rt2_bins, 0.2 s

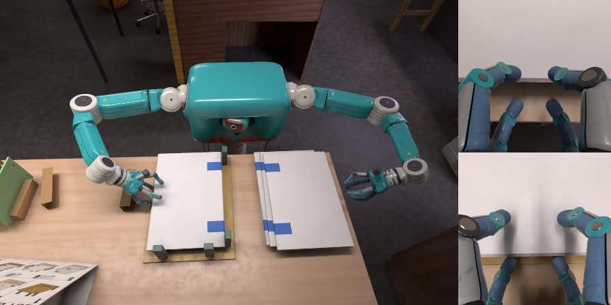R 411 -333 73, 1 62 -78, 69 -57 -44, 66, tips 0 -41 123, 39 0 123, 0 39 123, -39 0 123. L 449 390 98, 0 -82 -57, -70 -40 58, 42, tips 0 28 123, 28 0 123, 0 -28 123, -28 0 123. Base. Camera 854 -97 955, -57 5 -82, 6 100 2

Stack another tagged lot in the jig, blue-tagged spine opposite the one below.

0 130 133 128 128 128 128 108 128 128 128 128 128 128 128 128 128 128 128 128 128 128 128 128 128 128 170 128 128 128 128 128 128 128 128 128 128 128 128 128 128 128
